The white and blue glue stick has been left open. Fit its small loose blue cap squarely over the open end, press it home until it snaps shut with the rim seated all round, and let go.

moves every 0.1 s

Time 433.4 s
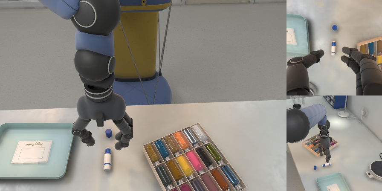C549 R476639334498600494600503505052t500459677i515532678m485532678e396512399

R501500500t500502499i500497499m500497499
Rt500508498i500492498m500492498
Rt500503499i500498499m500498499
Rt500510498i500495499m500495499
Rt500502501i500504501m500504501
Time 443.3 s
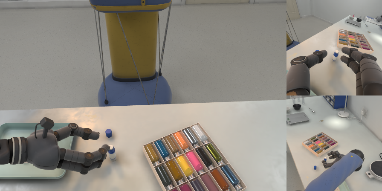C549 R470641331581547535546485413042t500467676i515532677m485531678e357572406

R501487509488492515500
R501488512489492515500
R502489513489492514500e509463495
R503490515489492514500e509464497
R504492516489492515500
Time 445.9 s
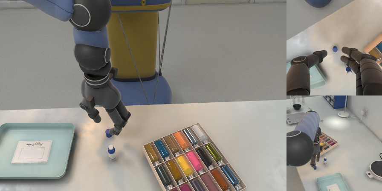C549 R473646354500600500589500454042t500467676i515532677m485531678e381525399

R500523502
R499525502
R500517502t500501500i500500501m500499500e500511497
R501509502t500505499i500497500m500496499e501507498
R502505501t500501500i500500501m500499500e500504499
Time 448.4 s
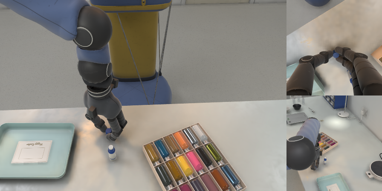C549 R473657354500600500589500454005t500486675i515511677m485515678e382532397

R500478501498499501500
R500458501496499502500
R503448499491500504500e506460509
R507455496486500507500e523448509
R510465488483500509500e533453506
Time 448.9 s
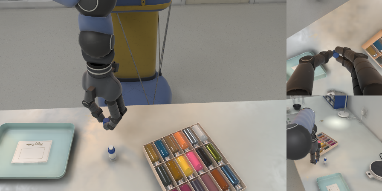C549 R473642353496600491589499454005t500486675i515512677m485515678e385516401

R510477482482500510500e535472500
R510490478482500509500e538487495
R510497475482500509500e540493493
R510503478484500508500e538499492
R509505484487500506500e532503493
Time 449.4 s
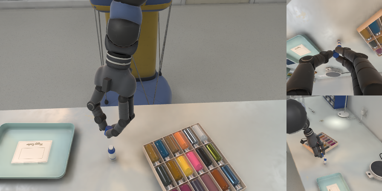C549 R478634340480589459589500455005t500486675i515512677m485515678e404506399

R506507491492500504500
R504507495496500502500
R502505497498500501500
R502503498m500488495
R502500500499500500500
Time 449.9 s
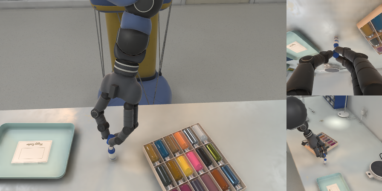C549 R479637336476585453589500455005t500486675i515512677m485515678e411508397

R501499501
hold
hold
hold
R501502501500499499500
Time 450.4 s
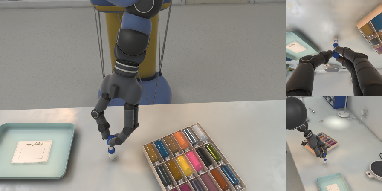C549 R479637336476585452589499455005t500486675i515512677m485515678e411508397

R501505501500499498500
R501506501
R501505501
R502503501
R501502500
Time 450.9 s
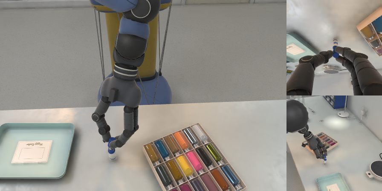C549 R479640336478585452589498455005t500486675i515512677m485515678e409510396

hold
R499500499
hold
R500498499
hold
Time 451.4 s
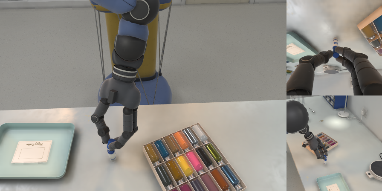C549 R479641335478585452589498455005t500486675i515512677m485515678e409511396

R501498500
hold
hold
hold
R500498500503500499500
R500498498507500497500
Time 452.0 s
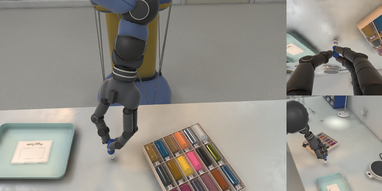C549 R479641335479586453589498455005t500486675i515512677m485515678e408511396

R499498497511500495500i500495498m500487495
R499498497512500493500
R500497497513500493500e480508501
R499498497513500494500
R500498498512499494500
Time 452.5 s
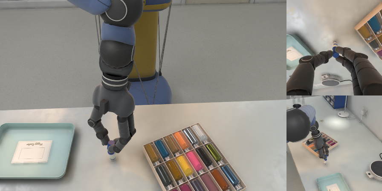C549 R479641334488595473589498455005t500486675i515512677m485515678e399514397

R499499498511500494500
R498499497510500495500
R499500498509500495500
R500499498508500496500
R499499499508500496500
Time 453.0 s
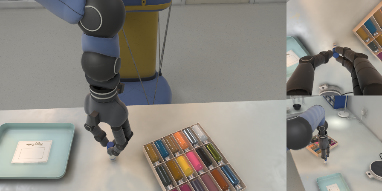C549 R478641333497599490589498455005t500486675i515512677m485515678e394519397

R500499499507500496500
R499500499506500497500
R500499499506500497500
R501499500505500498500
R501500501
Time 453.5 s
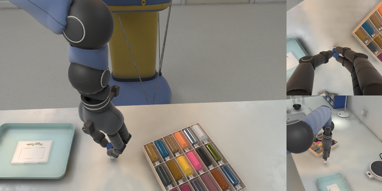C549 R477642332503600501589497454005t500486675i515512677m485515678e393522396

R502501502
R502501504499500501500
R502501504498500501500e502499500
R502500503498500501500
hold
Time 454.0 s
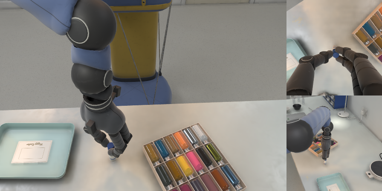C549 R478643333502600500589498454005t500486675i515512677m485515678e393521396

Rt500510496m500486494
hold
Rt500513495i500493498m500484493
R500501501t500518492i500489496m500480491
R500503501t500519491i500488495
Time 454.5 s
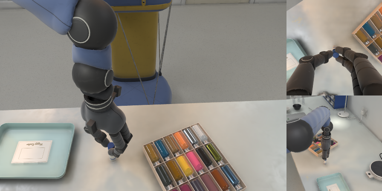C549 R478643333502600500589498454005t500486676i515512677m485515678e394521396

R501505501t500520491i500487495m500479491
R501505501m500479490
R501505501
R501507501
R500505502
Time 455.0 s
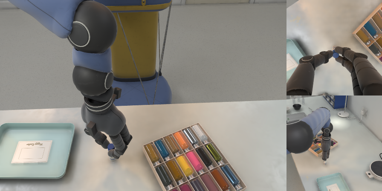C549 R478645333502600499589497454004t500486676i515511677m485514677e394523395

R500502502
R500499502
R501495503
R501492503
R501490502
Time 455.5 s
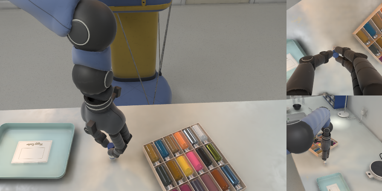C549 R478644333502600500589498454004t500486676i515511677m485514677e393522396

R501492501
hold
hold
hold
R500503501
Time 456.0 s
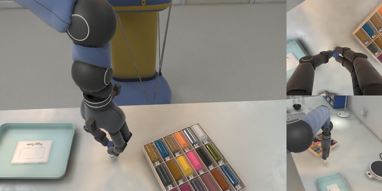C549 R478642333502600500589498454004t500486676i515511677m485514677e393521396

R500506501
R501508501
R502506501t500516493i500491497m500485494
R501504501t500505498i500497499m500495498
Rt500499500i500501500m500501500
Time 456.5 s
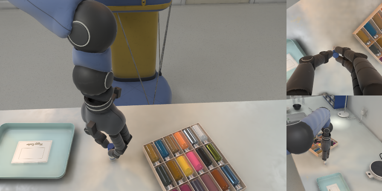C549 R478644333502600500589498454006t500485676i515511677m485515677e393523396

Rt500498500i500502500m500502500
Rt500497500i500504500m500503500
Rt500496500i500505500m500504500
Rt500490500i500514500m500511500
R501499502t500490500i500515500m500512500
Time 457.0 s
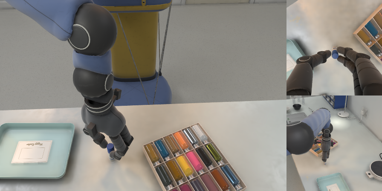C549 R478646333502600500589498454022t500477676i515520677m485522677e393524395

Rt500493501i500510501m500506501
Rt500498500i500503501
Rt500495500i500505500m500504500
Rt500493500i500507500m500507500
R501500501t500493500
hold
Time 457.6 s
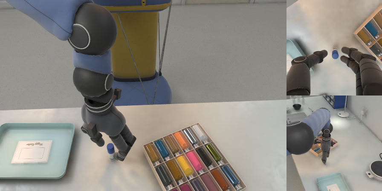C549 R478646333502600500589498454043t500467677i515532678m485532678e393524395

hold
hold
hold
R500499501505504497500e500506498
R500499500511507494500
R499500498515509492500
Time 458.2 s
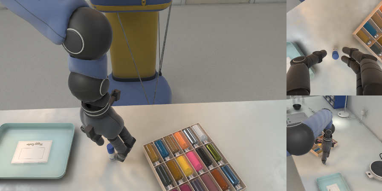C549 R478646333507600507586498450046t500465677i515534678m485533678e392526395

R499501498515509491500
R499501499514509491500
R499500499514509491500
R499501499514509490500
R500502499513509489500
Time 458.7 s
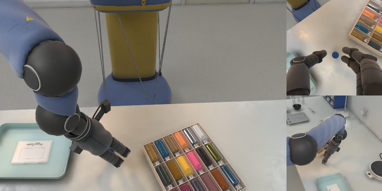C549 R478647332526592529577499436046t500465677i515534678m485533678e390537393

R499503500513509489500
R499503500512509489500
R499503500512509488500
R498504501512509488500
R498503500511509487500
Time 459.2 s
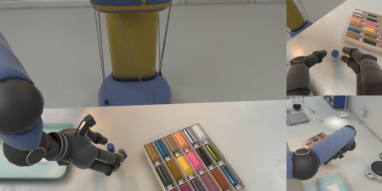C549 R477649332549577541565499424046t500465677i515534678m485534678e383551393

R499503500511509487500
R498504501510510487500e481534507
R499504501510510486500e479536508
R498502501509510485500
R499503501509509485500
